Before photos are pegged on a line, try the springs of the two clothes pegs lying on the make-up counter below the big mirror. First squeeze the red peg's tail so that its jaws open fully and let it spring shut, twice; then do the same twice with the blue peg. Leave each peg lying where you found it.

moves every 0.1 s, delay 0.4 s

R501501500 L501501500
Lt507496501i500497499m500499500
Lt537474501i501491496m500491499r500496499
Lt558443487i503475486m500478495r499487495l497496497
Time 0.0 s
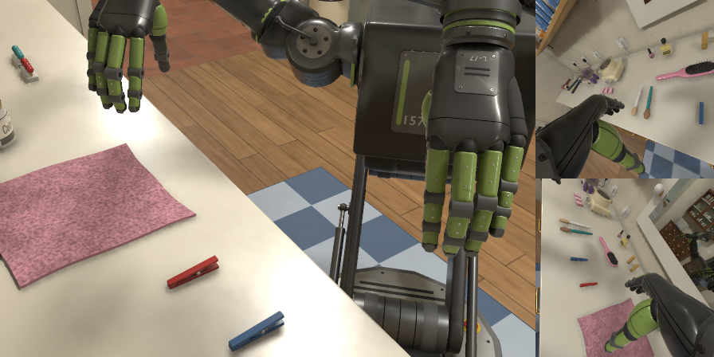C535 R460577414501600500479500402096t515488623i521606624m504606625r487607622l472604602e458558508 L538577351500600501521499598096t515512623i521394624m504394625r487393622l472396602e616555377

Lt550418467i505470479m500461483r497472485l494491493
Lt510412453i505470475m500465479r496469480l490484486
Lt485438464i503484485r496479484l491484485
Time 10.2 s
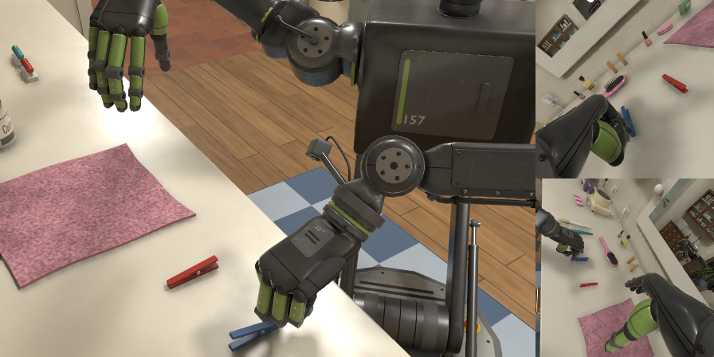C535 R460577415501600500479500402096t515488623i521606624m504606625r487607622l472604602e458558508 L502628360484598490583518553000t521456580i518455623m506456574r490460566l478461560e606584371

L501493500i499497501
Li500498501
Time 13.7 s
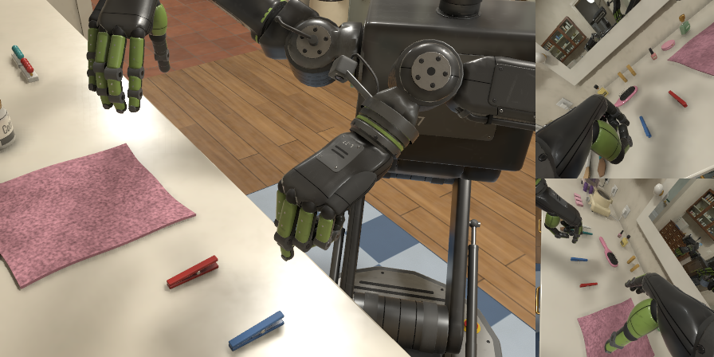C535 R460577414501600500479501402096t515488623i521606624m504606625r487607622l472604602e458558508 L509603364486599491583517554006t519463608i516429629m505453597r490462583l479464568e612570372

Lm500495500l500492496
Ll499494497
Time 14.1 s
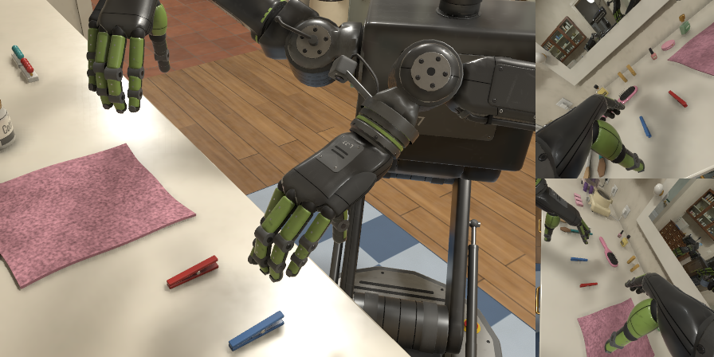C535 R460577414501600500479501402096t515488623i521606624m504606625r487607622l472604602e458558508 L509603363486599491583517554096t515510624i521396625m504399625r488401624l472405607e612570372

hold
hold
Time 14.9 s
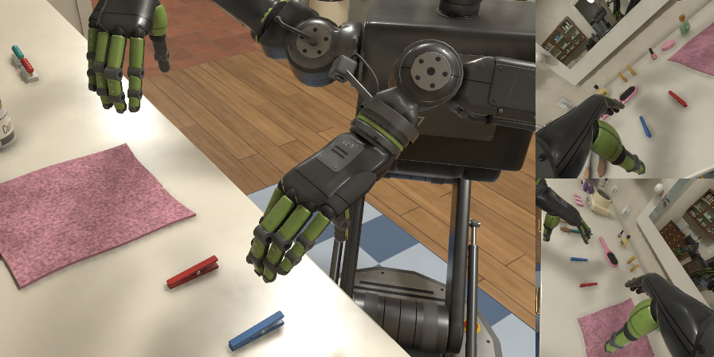C535 R460577414501600500479501402096t515488623i521606624m504606625r487607622l472604602e458558508 L509603364486599491583517554096t515512623i521395624m504394625r487393622l472396602e612570372

hold
hold
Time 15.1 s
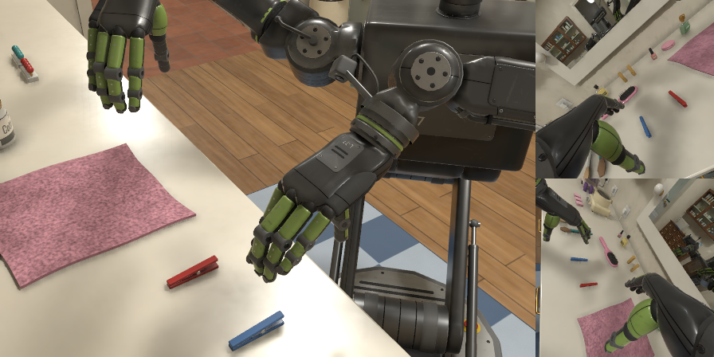C535 R460577414501600500479501402096t515488623i521606624m504606625r487607622l472604602e458558508 L509603364486599491583517554096t515512623i521395624m504394625r487393622l472396602e612570372

hold
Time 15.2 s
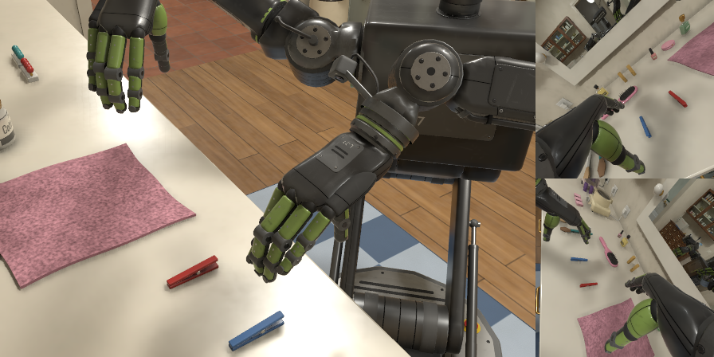C535 R460577414501600500479501402096t515488623i521606624m504606625r487607622l472604602e458558508 L509603364486599491583517554096t515512623i521395624m504394625r487393622l472396602e612570372

hold
hold
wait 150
done
